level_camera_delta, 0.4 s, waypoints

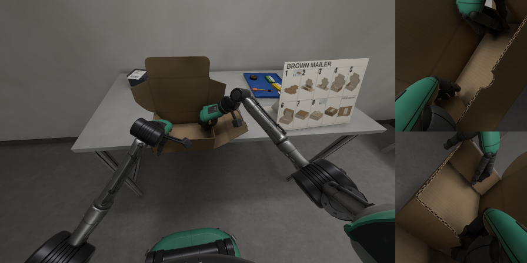R 52 454 427, 0 98 19, -100 0 1, 0, tips 16 37 125, 22 49 125, 4 49 123, -12 49 121, -27 48 109. L -130 435 336, -23 97 10, -18 6 -98, 96, tips 15 13 123, 21 -106 124, 4 -106 125, -12 -106 121, -28 -103 103. Base. Head -8 40. Camera 1272, 1 75 66, 100 -2 0

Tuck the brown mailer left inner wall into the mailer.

R502518499498499499500t503532485i498485492m500497499r500499499l500499500 L487492493488521500500t500496501i500499500m500499500r498503502l499499499 B500500500
